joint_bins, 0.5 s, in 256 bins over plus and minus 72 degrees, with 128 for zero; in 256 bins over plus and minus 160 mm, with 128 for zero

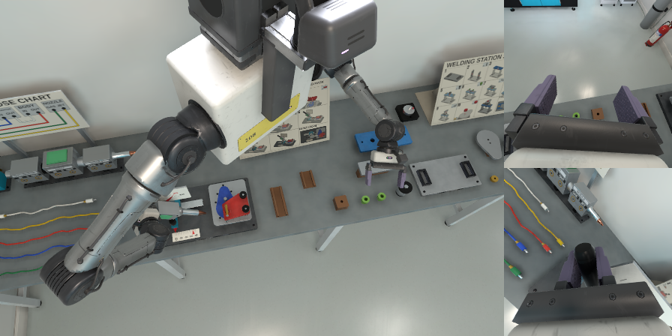R joints 20 72 -116 111 79 -58 0, -128 -396 246, -90 7 -44, -24 75 62, 26. L joints -22 34 1 118 67 -46 132, 372 278 320, 59 -58 -56, -73 -69 -6, 94. Torso joints 716. Base. Camera 432 -347 1411, -33 27 -91, 65 76 -1

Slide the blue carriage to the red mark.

128 128 128 128 128 128 128 127 128 128 128 128 128 128 128 255 128 128 128 128
